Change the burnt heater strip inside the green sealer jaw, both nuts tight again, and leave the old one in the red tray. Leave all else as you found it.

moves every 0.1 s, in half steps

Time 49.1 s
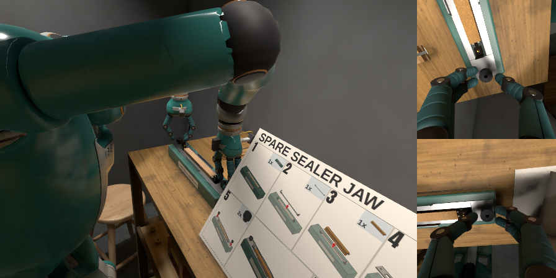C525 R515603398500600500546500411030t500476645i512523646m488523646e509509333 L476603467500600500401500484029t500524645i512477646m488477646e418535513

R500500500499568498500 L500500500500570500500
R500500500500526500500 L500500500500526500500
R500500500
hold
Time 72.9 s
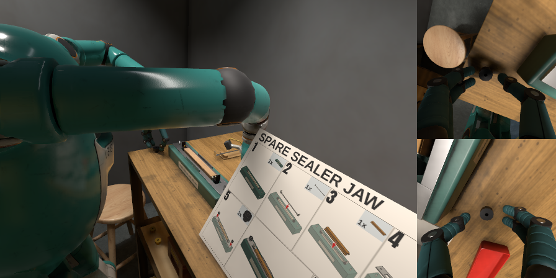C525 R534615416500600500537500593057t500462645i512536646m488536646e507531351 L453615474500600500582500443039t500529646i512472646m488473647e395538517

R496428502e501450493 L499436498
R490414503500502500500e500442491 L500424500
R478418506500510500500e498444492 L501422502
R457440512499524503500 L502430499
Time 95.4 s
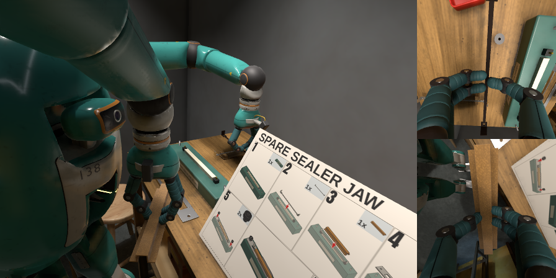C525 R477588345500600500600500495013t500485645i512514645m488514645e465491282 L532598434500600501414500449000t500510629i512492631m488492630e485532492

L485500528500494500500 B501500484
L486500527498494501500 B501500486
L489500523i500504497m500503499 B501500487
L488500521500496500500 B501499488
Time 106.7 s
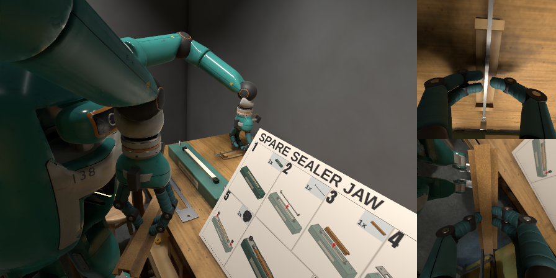C525 R475588339500600500599500487013t500485645i512514645m488514645e457491277 L536620479500600500549500413010t500514630i512487630m488487631e474526502

L500512500
L500506500
hold
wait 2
Lt500494500i500505500m500505500
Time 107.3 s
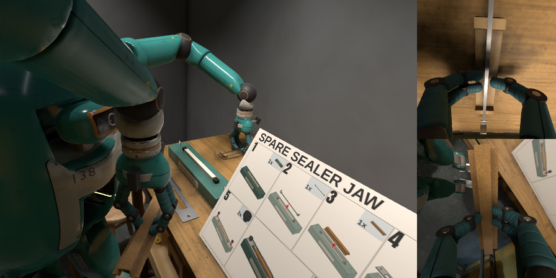C525 R475588339500600500599500487013t500485645i512514645m488514645e457491277 L536621479500600500549500413010t500514630i512487630m488487631e474527502

hold
Lt500494500m500505500
Lt500496500i500505500m500505500
Lt500500498i500501499m500501499
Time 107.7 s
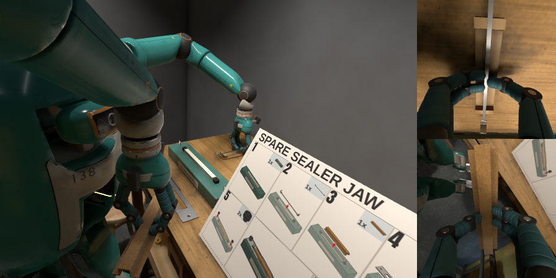C525 R475588339500600500599500487013t500485645i512514645m488514645e457491277 L536621479500600500549500413001t500509630i512491631m488491631e474527502

Lt500498497i500502498m500503498
L500500500m500502498
L500496500t500497499i500502499m500503499
L500486500
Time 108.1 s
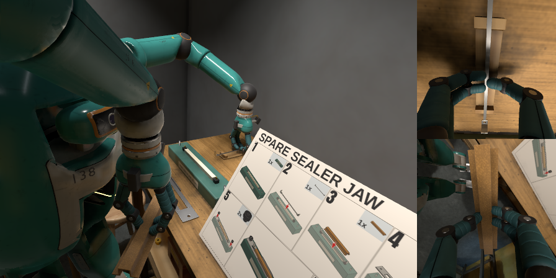C525 R475588339500600500599500487013t500485645i512514645m488514645e457491277 L536620479500600500549500413000t500509628i512492630m488492630e474527502

L500472500
L498458496
L492448488
L481442476
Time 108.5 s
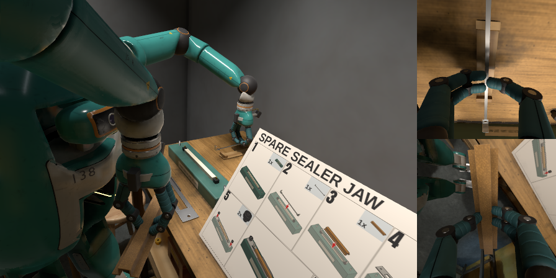C525 R475588339500600500599500487013t500485645i512514645m488514645e457491277 L535612478501600500549500413000t500508629i512492630m488492630e472522502

L468438462500502500500
L461446457500512500500
L460462455500528500500
L464480458499544503500
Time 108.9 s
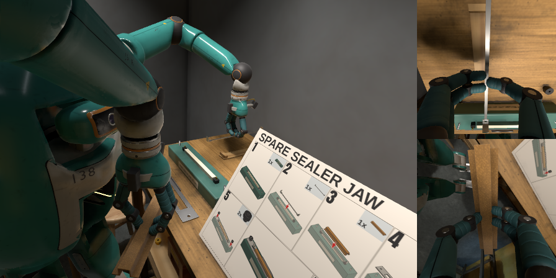C525 R475588339500600500599500487013t500485645i512514645m488514645e457491277 L528601469501600500540500408000t500508629i512492630m488492630e467513503

L468492462499558503500
L472496465500566500500
L473496467500570500500
L472496465500570500500
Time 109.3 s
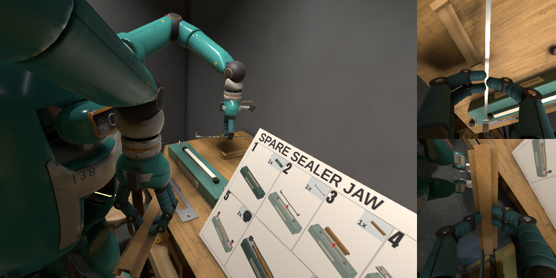C525 R475588339500600500599500487013t500485645i512514645m488514645e457491277 L521599461501600500493500400000t500508629i512492630m488492630e466511503

L472496465498568501500
L472496465498568501500
L472496465500568500500
L470494466500568500500
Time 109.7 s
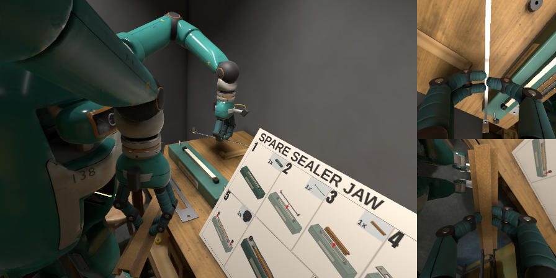C525 R475588339500600500599500487013t500485645i512514645m488514645e457491277 L515598454501600500445500417000t500508629i512492630m488492630e466511503

L470494466500566500500
L475496472500556500500
L483500479500542500500
L491500486501526502500
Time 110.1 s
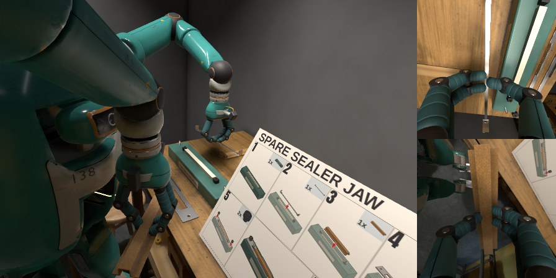C525 R475588339500600500599500487013t500485645i512514645m488514645e457491277 L510598447501600500416501446000t500508629i512492630m488492630e466511502

hold
hold
hold
hold
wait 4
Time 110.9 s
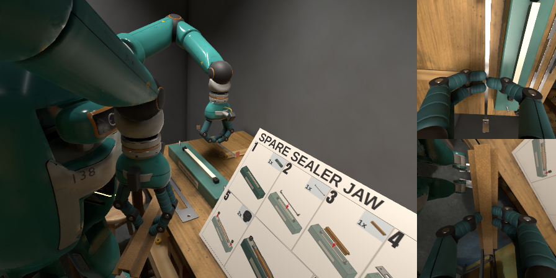C525 R475588339500600500599500487013t500485645i512514645m488514645e457491277 L509597447500600500413500450000t500508629i512492630m488492630e467512502

L501500497499502498500 B500500501
L503500496 B500500503
L504500494500502500500 B500500504
L507500492 B500500506
